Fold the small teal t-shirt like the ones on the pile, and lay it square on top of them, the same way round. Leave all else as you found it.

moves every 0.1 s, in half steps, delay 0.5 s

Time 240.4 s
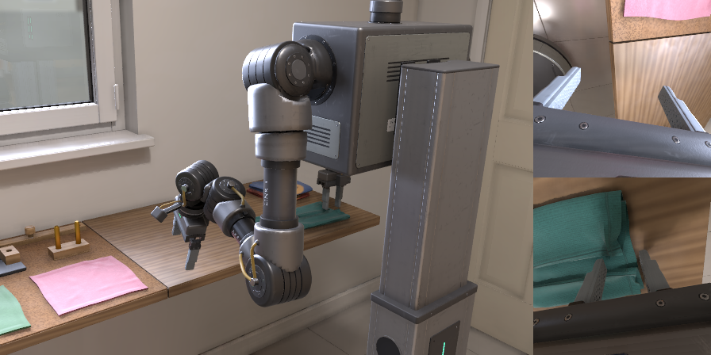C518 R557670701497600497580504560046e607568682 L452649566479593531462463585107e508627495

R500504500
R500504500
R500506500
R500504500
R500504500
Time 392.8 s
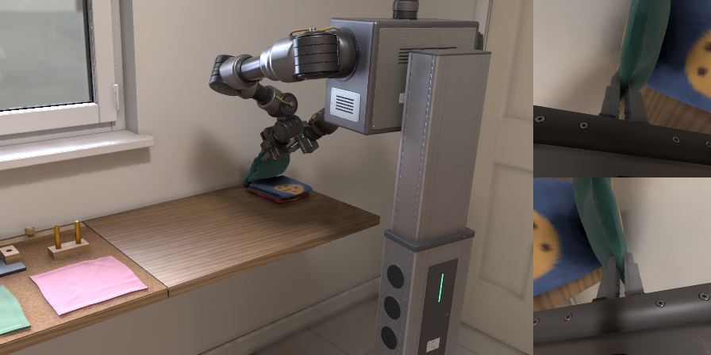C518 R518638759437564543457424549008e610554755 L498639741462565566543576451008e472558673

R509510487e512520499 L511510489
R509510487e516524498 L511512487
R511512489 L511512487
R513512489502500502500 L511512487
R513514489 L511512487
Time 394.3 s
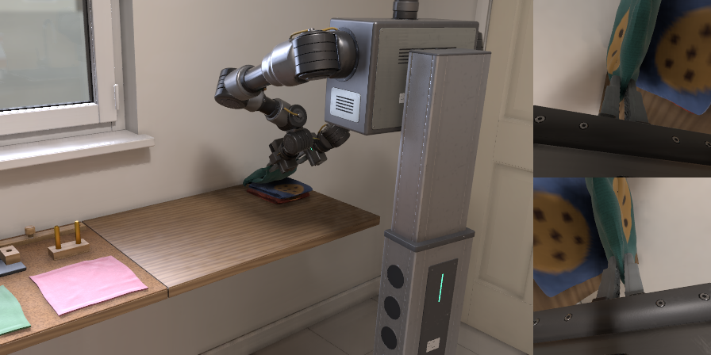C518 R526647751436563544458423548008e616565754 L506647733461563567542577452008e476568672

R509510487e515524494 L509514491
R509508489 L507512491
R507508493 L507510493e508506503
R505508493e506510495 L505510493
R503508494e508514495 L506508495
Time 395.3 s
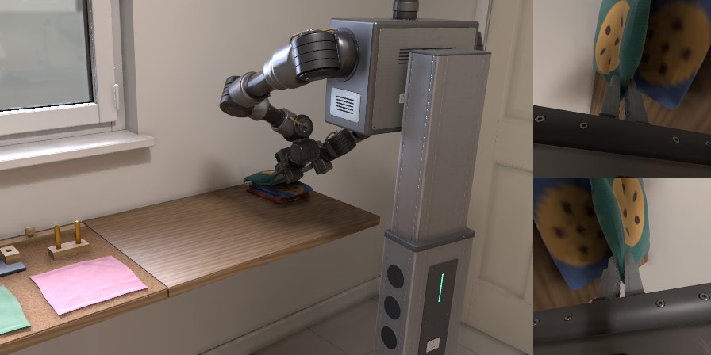C518 R530652745435562545458422547008e620573752 L510653728461562568542578453008e480573672

L500498500
hold
hold
hold
hold
hold
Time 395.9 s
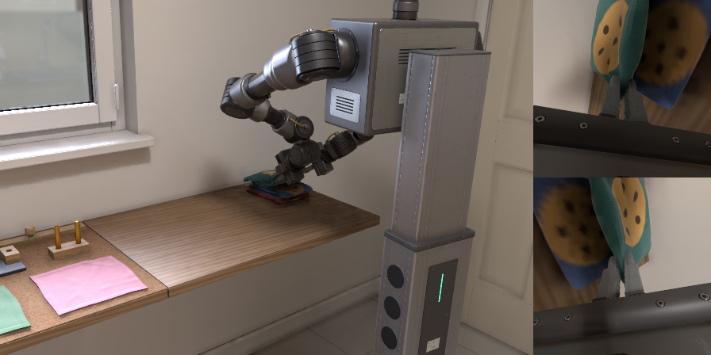C518 R531653745435561545459422547008e621574751 L511654727461562568542578453008e480574672

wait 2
R502504500500498500500 L500498496
R504506498 L499498492
R506506495 L501500490502500502500
R506506495e512514495 L503504492
R507506493e517518494 L505506491
R510506495e517518494 L507506491
R509506493 L509506491
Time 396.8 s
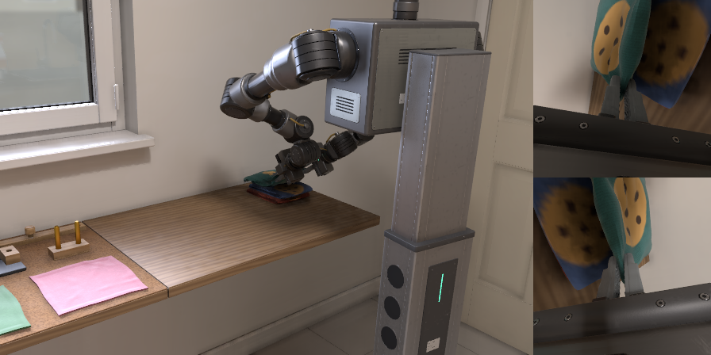C518 R531653745435561545458422546008e621574751 L511653727461562568542578453008e480574672

R507508491 L507506493
R507508491 L507506491
R507508491 L507506491
R509506491500500502500 L509508489
R509506491e511516493 L509508491
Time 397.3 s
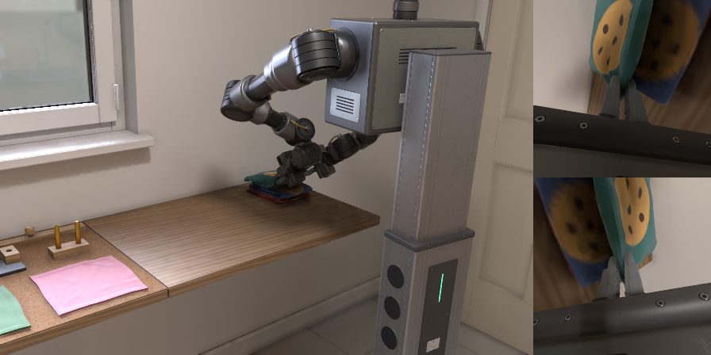C518 R533655744435561544458422547008e624577750 L512655725460561568541579454008e480576671

R509506491e517520492 L509508491
R507506491e517520492 L509508491
R507506493 L509508491
R505508493 L507508493
R503506494 L506506495
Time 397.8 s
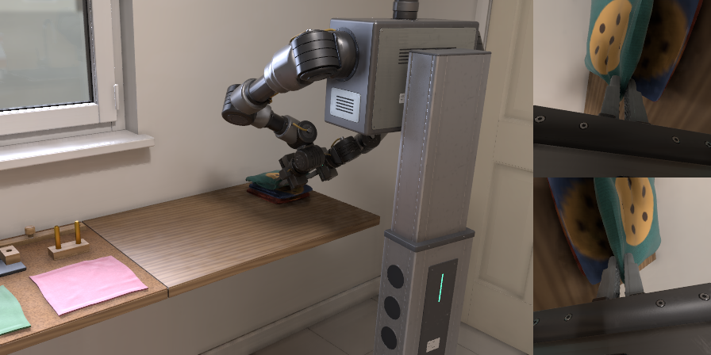C518 R534657741434561544459422546008e624579750 L514656723460561568541579454008e481579670

R503506494 L504504496
R504504496 L504504496
R504504498 L502502496
R502502498
L500500498
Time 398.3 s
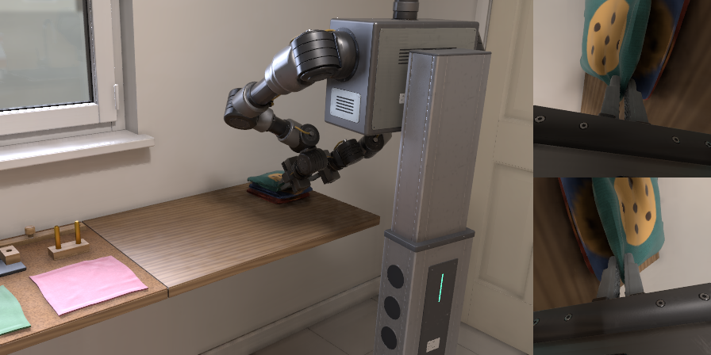C518 R536659739434561544459422546008e627583748 L516658721460561568541579454008e483582669

hold
hold
hold
hold
hold
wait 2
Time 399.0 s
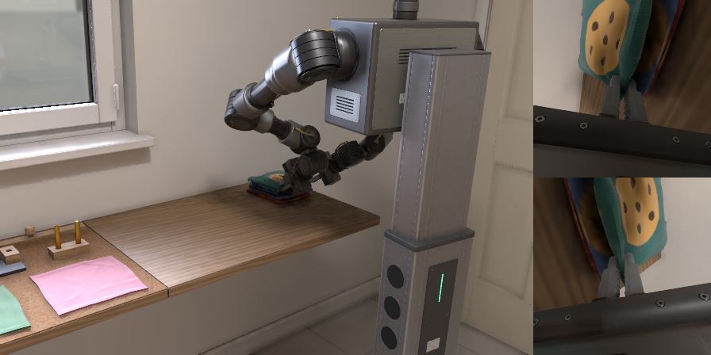C518 R537660739434561544459422546008e627584747 L516659720460561568541579454008e483582669

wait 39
R502502500 L500502498
R502502498e507512493 L500504496
R504504498e515518490
R506504497e517518490 L502504498
R506504499502500500500 L502504498502498500500
R506506499 L502506498
R506504499 L502506498
R506504499 L502506498
hold
hold
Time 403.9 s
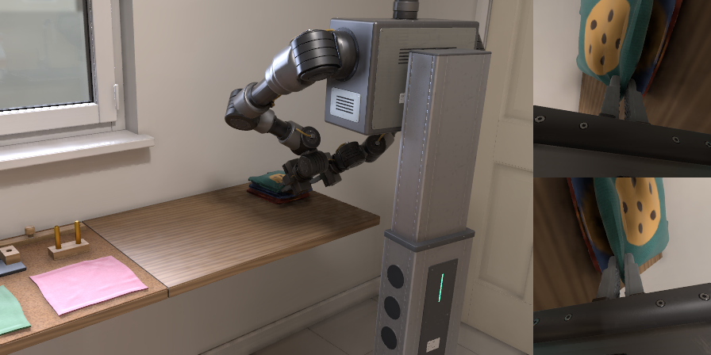C518 R537660738434561544459422546008e629586746 L517660720460561568541579454008e484582669

hold
R498500502500500500505 L500500502498500502514
R494498503500502500506 L500500502498502502506
R496498504 L500498502
R494496505500500500504 L500500502500500500504
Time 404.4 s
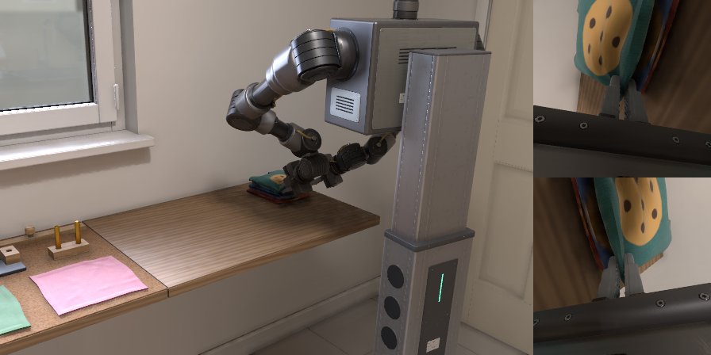C518 R538661738434560545459421546008e630587745 L517661720460560569541579455008e485583670

R496496504 L498498504
R496496504500500500504 L498496504500500500508
hold
R498494502500500500504 L500498504500500498504
R500494500 L500498502
R500494500500500500503 L502498500500500500503
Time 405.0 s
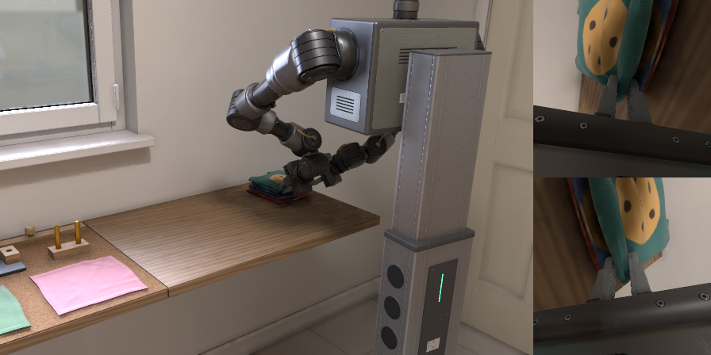C518 R538661739434561545459421546018e630587746 L517661720459561568540579454014e485583670

R502496498 L504496496
R504496496500500500503 L505496493500500500504
R507498491 L507498491
R509498489 L507500489
R511500487 L507498489
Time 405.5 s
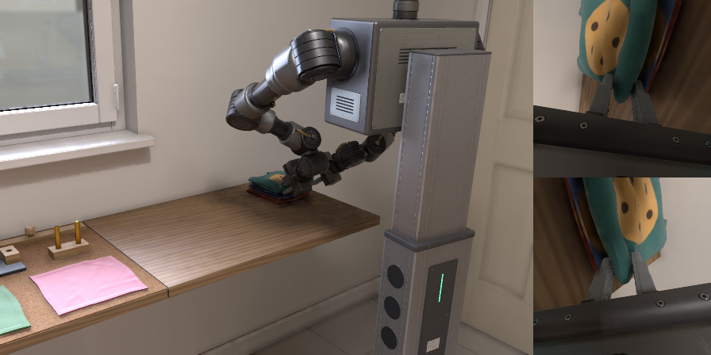C518 R537660739434561545459421546026e630586746 L517660721460561568541579454026e484582670

R511500487500500500504 L507496489500500500503
R510500485 L511496487
R510498485e507510493 L514498484
R512498485e509512493 L516498484
R513498487500500500504 L512496485500500500505
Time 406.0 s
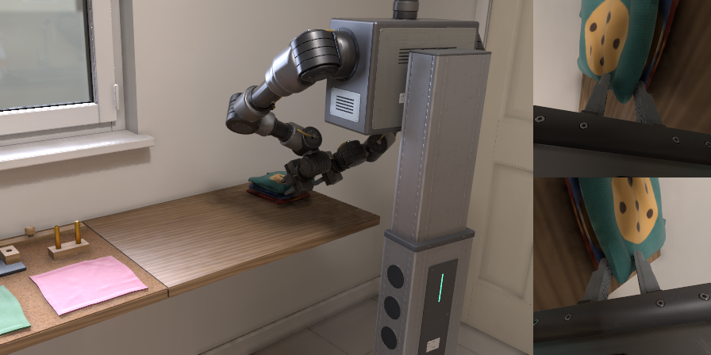C518 R538659738435561545459421546032e631587746 L518659719459561568541579454032e484585667

R513496487 L513494487
R511496487e511512493 L511494489
R510496485e517518488 L511494487
R511494487e517518488 L510494485
R511492489 L511492487
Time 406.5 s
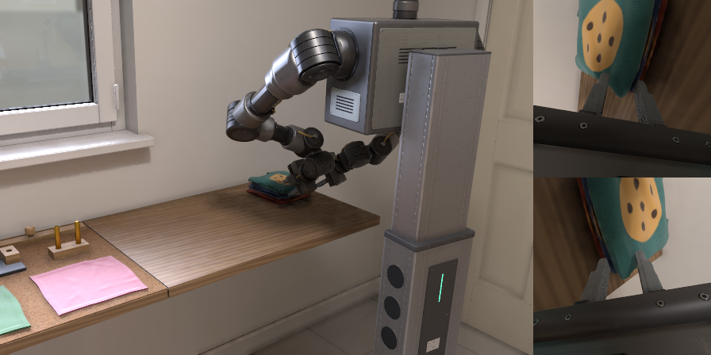C518 R541659734435561545459421546036e632588745 L521659716460561568541579454035e484590663

R509492491 L507494489
R505496493
L502498498
hold
hold
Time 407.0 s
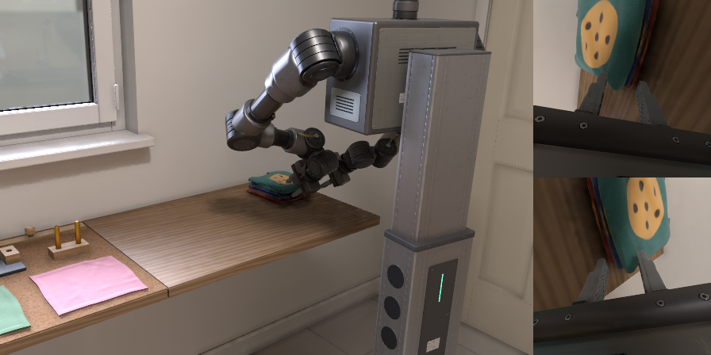C518 R544658731435561545459422546040e635591743 L524657712460561568541579454040e484595658

L500500500
R500496500 L500500498500500500505
R500490498498500498500 L498498496
R498484498496500496500 L497496492500500498504
R498482498496500496500 L497494490
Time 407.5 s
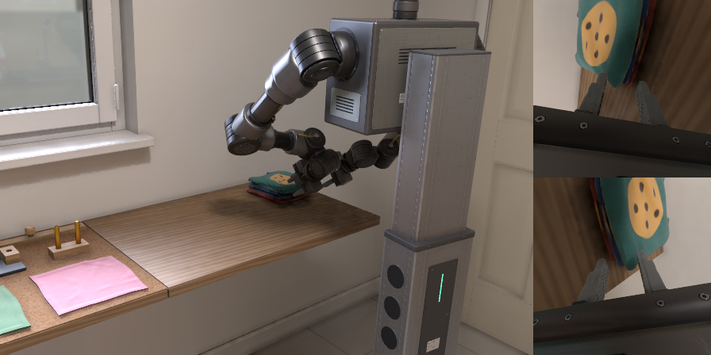C518 R545657730435561545459421546040e636592743 L525656711460561568541579454040e484598656

R498482498493500495503 L495494488498500498500e494514479
R498480498493500493500 L495494487498500498503
R494478499491500493500 L492494483496500498506
R492478499491500493497 L492492481498500496500
R488476503491500491500e511492505 L490490481498500496510
R486474503491500489500e502502500 L492490481498500496500
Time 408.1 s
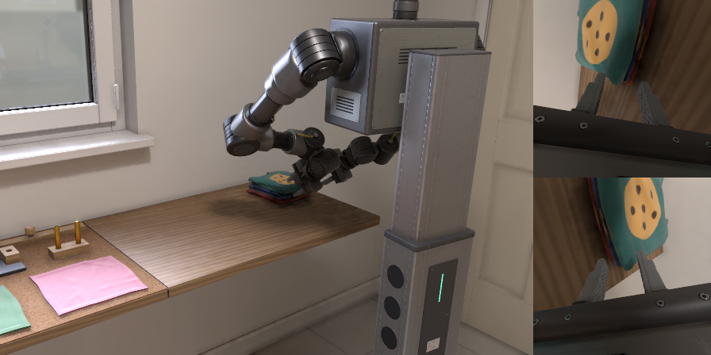C518 R545654729436563544457423548040e636590744 L524656710460561568541578454044e483598654

R483474508489500489497e489512493 L490490481496500496504
R481478508489500487500 L490488479496500496500
R477478513489500487500 L486486477496500496505
R473480513486500485500 L485486473496500496500
R469480515486500485500 L483486474498500496506
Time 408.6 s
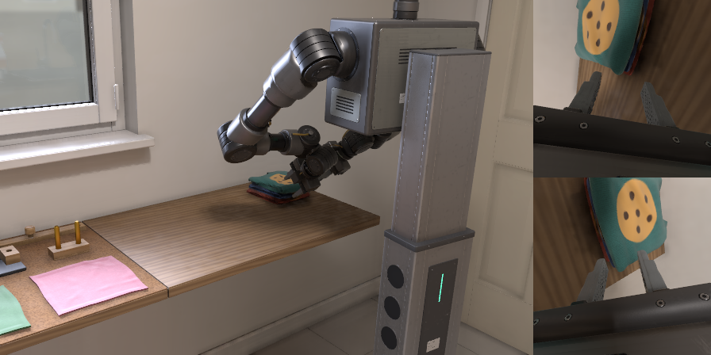C518 R543649729440569539453429553039e639587746 L522654706462564567543576452055e480601647

R465482514486500485500 L483484472498500496500
R463484514486500485497 L481482472496500496505
R460488516486500485507 L481480472496500496500
R458492519486500485500 L479480470496500496505
R458496519486500485500e442464502 L479480470496500496500
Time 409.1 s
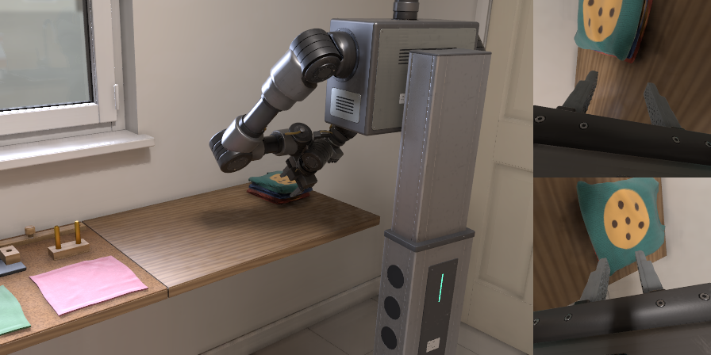C518 R538643732446578532447439559036e631589745 L519651700464568564546573448064e476605636

R460498518487500487500e444460502 L477480470495500494506
R460502520487500487500 L475478471495500494500
R462506520487500487497 L474478469496500496505
R462508518487500487507 L477478470498500496500
R465512516489500489500 L479478472498500496504
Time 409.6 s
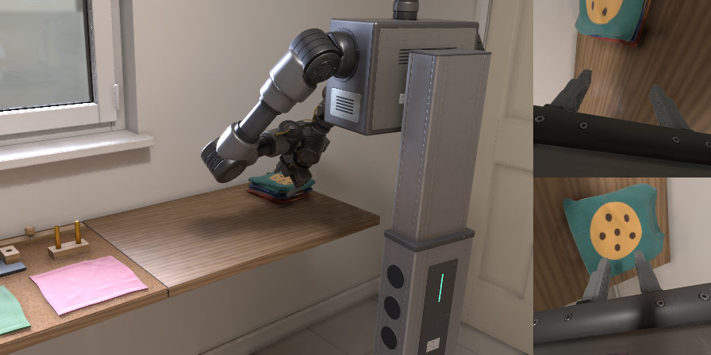C518 R528639736456587522441453566033e615582746 L515647693466571561548569446080e472608622

R469516515489500489500 L479478472498500496500
R475520513489500489500 L477478472496500496504
R477522511489500489500 L477478474
R481524508491500491497 L477480474498500498504
R483524508491500491507 L480480478498500498500
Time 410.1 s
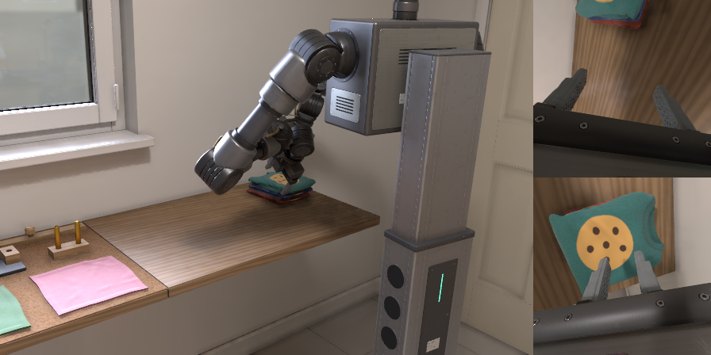C518 R519640741467594511436469571031e601574745 L509642686469575558551565443091e471610605

R485522508491502491500 L480482480498500496503
R487520505493502493500 L482486482498500496500
R490520503493500493500 L482488482498500498500
R496520502495500494500 L484488486498498498500e498492480
R498518502495500494500 L487490487498498498504
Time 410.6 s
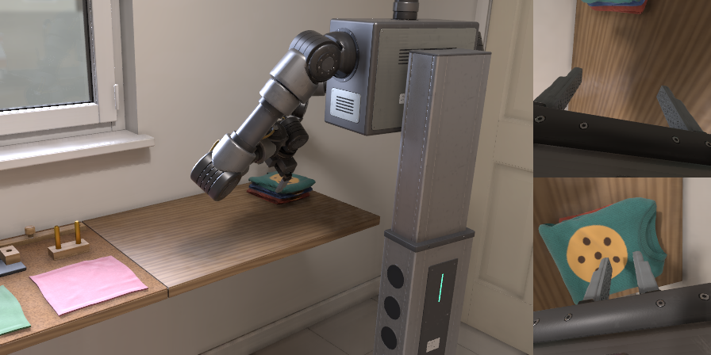C518 R512645744476597502434482573030e589570739 L503637679472578556552561441103e470609591

R498516502496500496503 L491492489
R498510500 L493494493
R498504500
R500502500500500498497
L500500500
